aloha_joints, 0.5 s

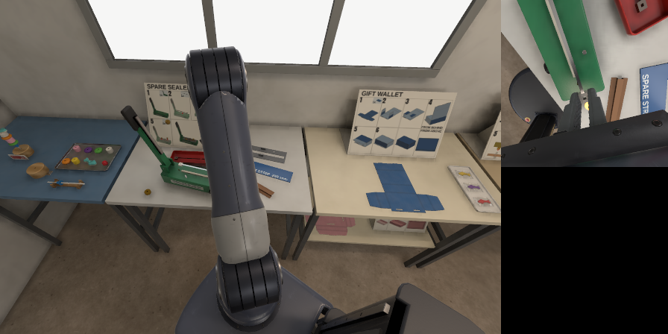R joints 40 47 93 0 40 119, 396 -286 853, 0 0 -100, 36 -93 0, 13. Torso joints 530. Base. Camera -13 91 1551, 39 -51 -77, -80 -60 0
[0.703, 0.828, 1.615, -0.005, 0.699, 2.079, 0.12, 0.530, 0.000, 0.000, 0.000]

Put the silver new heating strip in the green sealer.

[0.673, 0.860, 1.616, 0.003, 0.666, 2.103, 0.05, 0.530, 0.000, 0.000, 0.000]
